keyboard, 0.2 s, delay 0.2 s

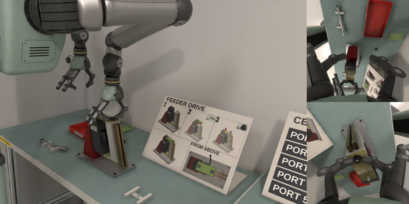R -144 393 1060, 1 100 0, -88 1 -48, 15, tips 0 -18 129, 23 94 136, 0 14 130, -23 94 136. L -312 311 1241, 1 100 0, 65 0 76, 53, tips 0 36 133, 23 -103 129, 0 -35 135, -23 -103 129. Base. Camera 598, 2 28 96, 100 -6 0

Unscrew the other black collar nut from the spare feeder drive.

R> d1 q22 x15 index 0 -4 2 middle 0 -1 -1 ring 0 -4 2
